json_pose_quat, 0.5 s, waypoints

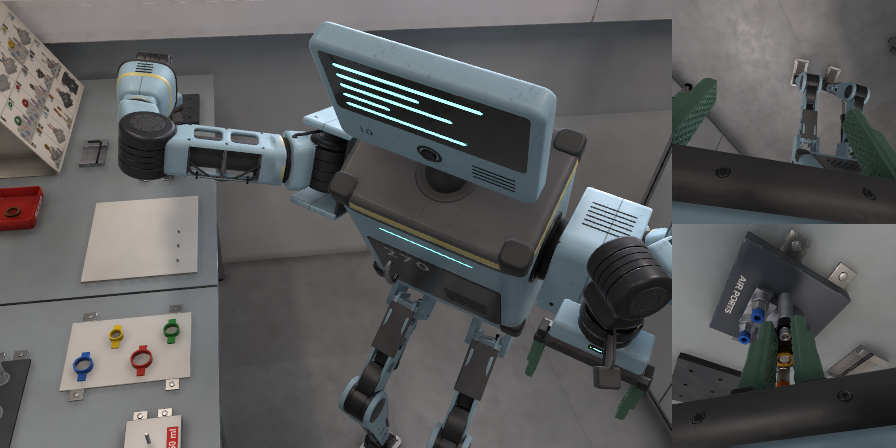R 44 -744 86, -7 -19 -98, 99 -10 -6, 14. L 319 292 244, 0 0 -100, 0 -100 0, 110. Base. Camera 909 260 951, -65 -38 -66, -53 85 3
{"right": {"position": [0.044, -0.744, 0.086], "rotation": [0.047, 0.736, 0.669, -0.093], "gripper": 0.014}, "left": {"position": [0.319, 0.292, 0.244], "rotation": [0.000, 1.000, 0.000, 0.000], "gripper": 0.110}, "base": [0.000, 0.000, 0.000]}

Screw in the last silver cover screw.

{"right": {"position": [0.044, -0.745, 0.086], "rotation": [0.060, 0.834, 0.541, -0.087], "gripper": 0.000}}
